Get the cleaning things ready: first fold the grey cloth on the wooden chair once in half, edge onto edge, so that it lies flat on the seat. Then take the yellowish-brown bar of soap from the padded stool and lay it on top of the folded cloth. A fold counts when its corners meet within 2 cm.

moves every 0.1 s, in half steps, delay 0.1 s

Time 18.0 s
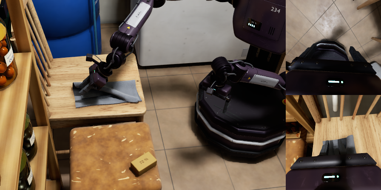C544 R442767531430571487482500598028e519690605 L585782531500600500419500558110e668760547

hold
hold
hold
R504508499501500496500
R506520500502498492500
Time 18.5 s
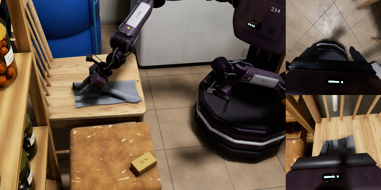C544 R442768531431571487482500598028e519690605 L585782531500600500419500558110e668760547

R509532498502496490500
R509536498501496488500
R506532500
R504522501500498498493
R504512501
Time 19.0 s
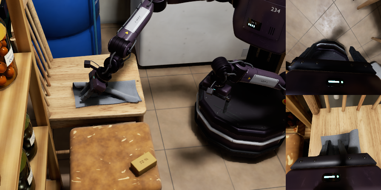C544 R443777531437577487480500598028e520694602 L585782531500600500419500558110e668760547

R501500502500500500485
R500496506
R500498506500500500481
R500498508
R500498508
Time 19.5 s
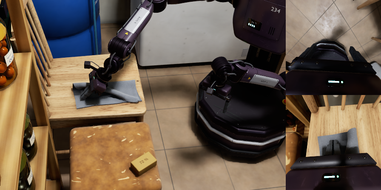C544 R443778532437577487479500598003e520694602 L585782531500600500419500558110e668760547

R500498508
R500498506
R501498504
hold
hold
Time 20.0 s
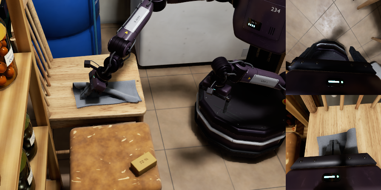C544 R443778533437577487479500598002e520694604 L585782531500600500419500558110e668760547

R506484501
R510470502
R515450498
R514438493e495472505
R506436477e501474482
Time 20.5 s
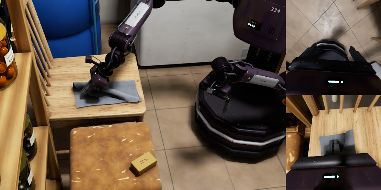C544 R445770533437577487479500598002e519692606 L585782531500600500419500558110e668760547

R495452462500500500500e507488458
R485490455e514506438
R477528459
R478544463
R485544471
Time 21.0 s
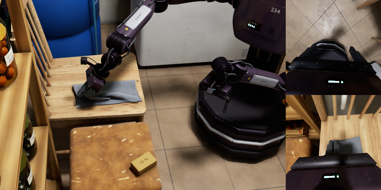C544 R441767523438577487479500598002e521690595 L585782531500600500419500558110e668761547

R490538481
R494532490
R499518496
hold
hold
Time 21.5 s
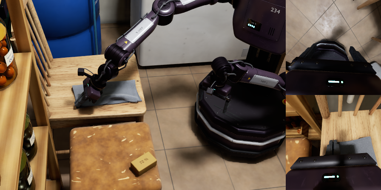C544 R439776518437577487479500598002e527698584 L585782531500600500419500558110e668761547

hold
hold
hold
R503496503500500500535
hold
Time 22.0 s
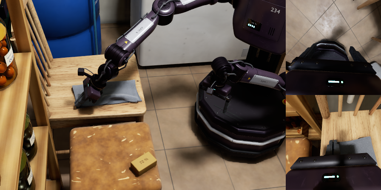C544 R439776518437577486479500598002e527698584 L585782531500600500419500558110e668761547

R502496500
hold
hold
hold
hold
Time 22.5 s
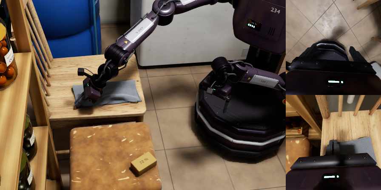C544 R439776518437577486479500598007e527698584 L585782531500600500419500558110e668761547

hold
hold
hold
R505486503
R508468502
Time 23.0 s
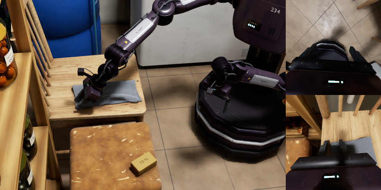C544 R439776518437577487479500598037e527698584 L585782531500600500419500558110e668761547

R522448504500498500500
R546436508500498498500
R576448511502496492497e478456552
R606480513505494489500
R626504518506492485500
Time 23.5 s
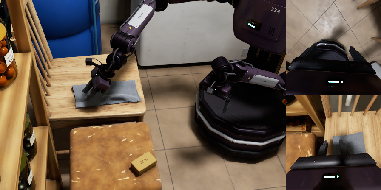C544 R455764520441580486476500597037e521688598 L585782531500600500419500558110e668760547

R631512519504492483500
R632512517504492483496e495498528
R632514517506492485500e496498515
R632512517506492485500e498498508
R634514518506492483500
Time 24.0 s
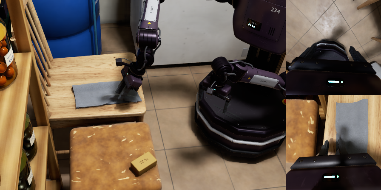C544 R491767525454588485468500595030e519687607 L585782531500600500419500558110e668760547

R603510516505494487500
R549504509
R514502503501500496497
R504502501500500498500
hold
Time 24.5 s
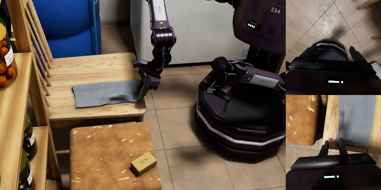C544 R504769527460591485465500594030e519687607 L585782531500600500419500558110e668761547

hold
hold
hold
hold
R500506498
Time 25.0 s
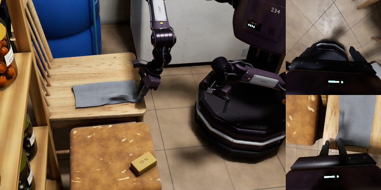C544 R504769527460591485465500594027e519687607 L585782531500600500419500558110e668761547

R500518498
R500528500
R500534500
R502530500
R502520500500500500494
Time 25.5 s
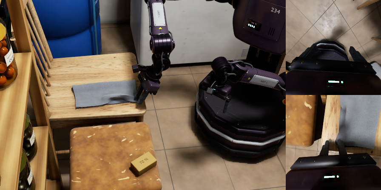C544 R504776527460591486465499594027e519690606 L585782531500600500419500558110e668761547

R502510500
R501502502500500500485
R501498504
R499496506500500500473
R498498508
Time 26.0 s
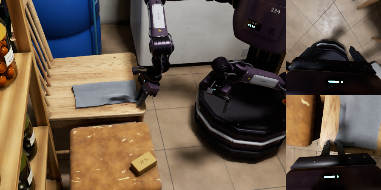C544 R503778528460591486465499594014e519691606 L585782531500600500419500558110e668761547

R498498508
R498498508
hold
R501498502
hold
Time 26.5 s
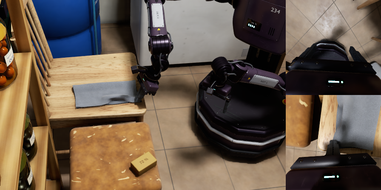C544 R503778529460591486465499594000e519691608 L585782531500600500419500558110e668761547

hold
hold
R501486502
R505476505
R515474508
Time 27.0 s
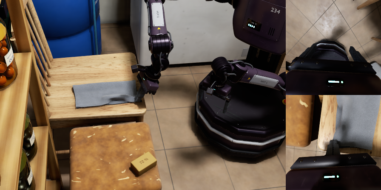C544 R503776529460591486465500594000e519691608 L585782531500600500419500558110e668761547

R524484510
R521506505
R512522501e500504492
R506518500
hold
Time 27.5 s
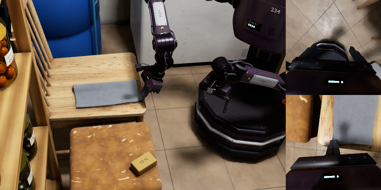C544 R507777531460591486465499594000e519690609 L585782531500600500419500558110e668760547

hold
hold
R500498500500500500520
hold
R502498500
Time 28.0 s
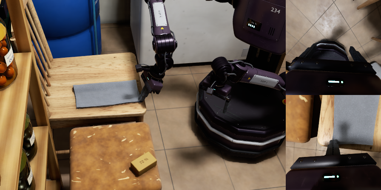C544 R507777531460591486465499594000e519690609 L585782531500600500419500558110e668761547

hold
hold
hold
R502490499 L502498499
R501474496 L507500496
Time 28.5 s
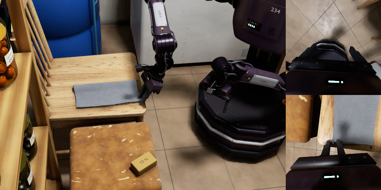C544 R507777531461591486465499594020e519690609 L585782531500600500419500558110e668761547

R503454486498498501510 L515500491
R505436474 L520502487
R507440448499496506519 L527502482
R510462414495492511500 L532504479
R513484392492488515527e520494414 L533504477
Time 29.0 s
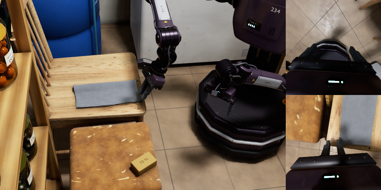C544 R508764521458589483462500593023e519687605 L590783527500600500419500558110e671761547

R513492386492488516500e529496410 L535504476
R513494384492488516511e535504412 L535502476
R515496384490486514500e540508417 L535504478e521504505
R512496412493488513500 L525502482e512508509
R507496458 L512502493e498506514
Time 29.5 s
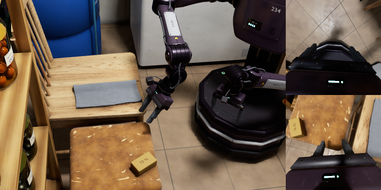C544 R511763490450581471452501588055e528686581 L599784521500600500419500558110e678762549

Le491500518
R502498486498498501508 L504500499
R507496442494494507500 L515500491
R515496401493490513509 L520500487
R517496387492488516500 L518502488
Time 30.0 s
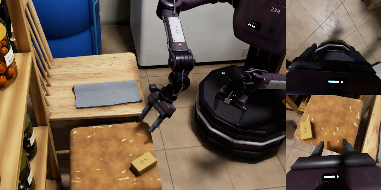C544 R512762479447578466448501585070e532687574 L602784519500600500419500558110e679762552

R515494386492486516508 L512502493
R513494392490488514500e582520430
R515492401490488514500
R510494438
hold
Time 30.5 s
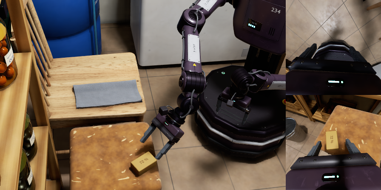C544 R516761449441567455439500579080e556693553 L604785517500600500419500558110e681762553

hold
hold
hold
hold
hold
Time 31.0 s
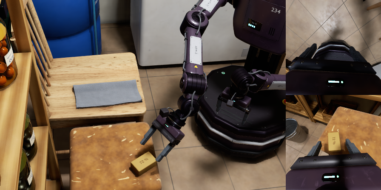C544 R516761449441567455439500579080e556693553 L604785517500600500419500558110e681762553

hold
hold
R496510499
R489522493
R486530490500498502500
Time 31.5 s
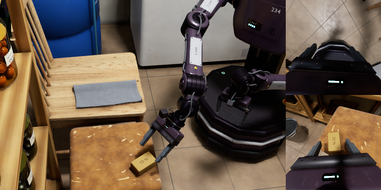C544 R515763448442567455439500579080e557694553 L604785517500600500419500558110e681762553

R488530489
R488528489e569544479
R493532494e555542487
R496542507500500500460e518534501
R498528508500500500460e499522506
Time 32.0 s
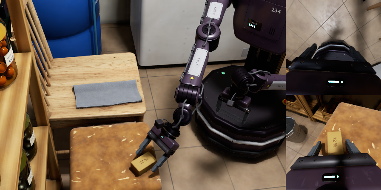C544 R512773445442567454438500578080e570704549 L604785517500600500419500558110e681762552

R499508506500500500460
hold
R503496505
R503496505498500500460
R503496505498500500490
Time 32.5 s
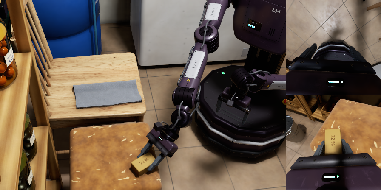C544 R512776445442567454438500578052e570707549 L604785517500600500419500558110e680763552

R503496505500500500490
R501496504500500500490
hold
hold
hold
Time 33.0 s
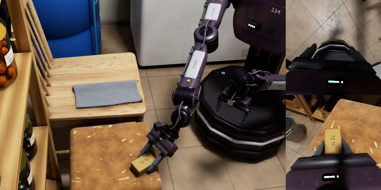C544 R512775445442567454438500578052e569707549 L604785517500600500419500558110e680763552

hold
R503496505
R503494505
R501480504e473492508
R497464512
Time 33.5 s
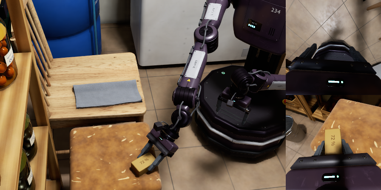C544 R512775445442567454438500578052e569706549 L604785517500600500419500558110e680763552

R491446527500502500500
R488432540
R473438563500506500500
R460462593500514500500
R451482609500518500500
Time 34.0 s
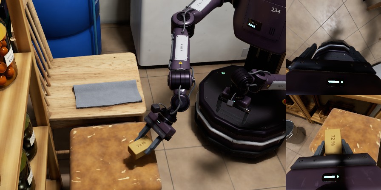C544 R506761459439567457442500582052e541699565 L604785517500600500419500558110e681762553

R450492615500518500500e430498579
R449496617500518500500e440498580
R449496617500518500500e451500580
R449496617500518500500e458504582
R449496617502518500500e465502580
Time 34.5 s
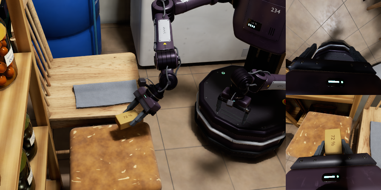C544 R493759488434567466455500589052e527698584 L604785517500600500419500558110e681762553

R448496615502518500500e472498577
R450496615500518500500e477496581
R449496617500518500500e483494582
R450496615500518500500e490494580
R457508605500516500500e493496575
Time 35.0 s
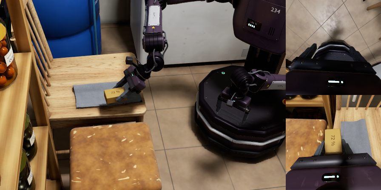C544 R479759520429567478470500595052e519697608 L604785517500600500419500558110e680762553

R462526591500514500500e498500564
R473546563500510500500
R487562536
R496556515
R500540506
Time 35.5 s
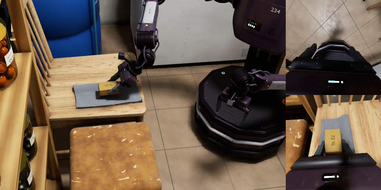C544 R471771538428567484479500598052e519698623 L604785517500600500419500558110e680763553

R502518500
hold
R502498500
hold
hold
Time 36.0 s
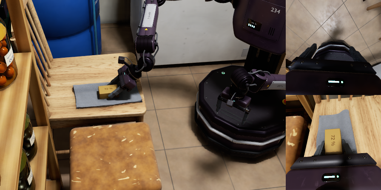C544 R471775538427567484479500598052e519700623 L604785517500600500419500558110e680763553

hold
hold
R500496498
hold
hold
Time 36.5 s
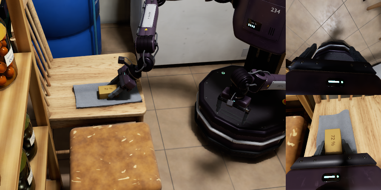C544 R471775538427567484479500598052e519700623 L604785517500600500419500558110e680763553

R502498500500500500516
hold
hold
hold
hold
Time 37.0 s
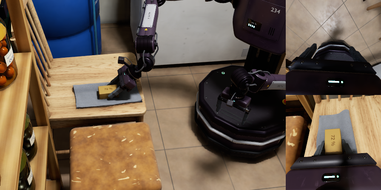C544 R471775538428567484479500598055e519700622 L604785517500600500419500558110e680763553

hold
hold
R504490501
R504478501
R508458502
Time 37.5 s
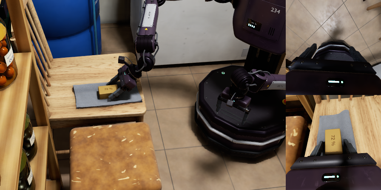C544 R472774538428567484479500598068e519700623 L604785517500600500419500558110e680763553

R512440503
R520426503e498480501
R528420505e497476497
R533416506e498478493
R539418510e501480488
